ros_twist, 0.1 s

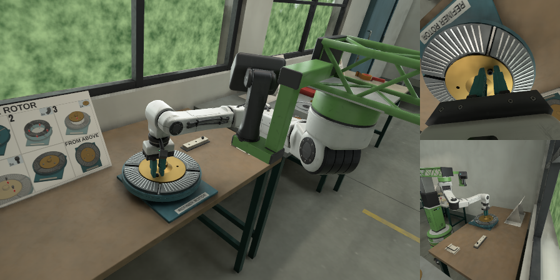R 809 123 83, 0 0 -100, 33 94 0, 19. Base. Camera 169 664 700, 54 -68 -49, -73 -67 13

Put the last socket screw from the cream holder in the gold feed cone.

twist: {linear: {x: 0.001, y: 0.000, z: 0.006}, angular: {x: -0.01, y: 0.00, z: 2.07}}
gripper: {position: 0.019}
cmd_vel: {linear: {x: 0.000, y: 0.000}, angular: {z: 0.00}}
